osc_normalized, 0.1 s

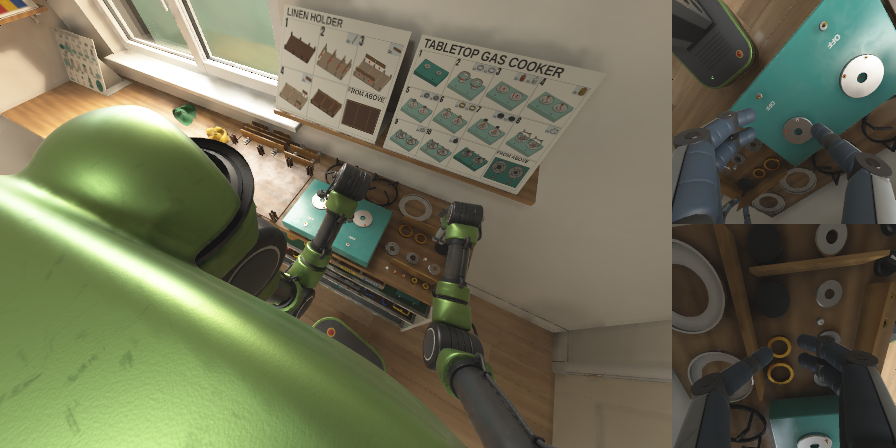R 638 -10 894, 0 0 -100, -99 -17 0, 26, tips 0 -20 143, 12 22 145, -12 22 145. L 435 296 1003, 0 1 -100, 65 76 0, 60, tips 0 39 145, 12 -38 146, -12 -38 146. Base. Head 39 60. Camera 86 43 1643, 39 32 -86, 63 -77 0

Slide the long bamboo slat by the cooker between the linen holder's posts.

[0.073, 0.013, -0.026, 0.000, 0.000, 0.000, 0.48, 0.000, -0.022, 0.003, 0.000, 0.008, 0.001, 0.000, 0.008, 0.001, 0.000, 0.000, 0.000, 0.000, 0.000, 0.000, 0.05, 0.000, 0.000, 0.000, 0.000, 0.000, 0.000, 0.000, 0.000, 0.000, 0.000, 0.000, 0.000, 0.000, 0.000]
